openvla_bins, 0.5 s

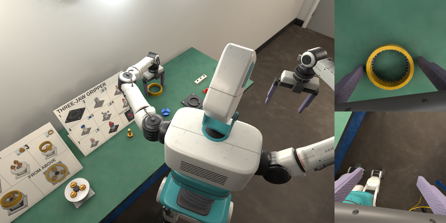R 514 -27 983, 0 63 78, 93 29 -23, 128. L -86 -153 1516, 0 63 78, 75 -52 42, 128. Base. Camera 1103, 0 -63 -78

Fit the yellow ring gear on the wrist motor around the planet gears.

128 128 128 128 128 128 255 128 129 129 128 128 128 175 128 128 128
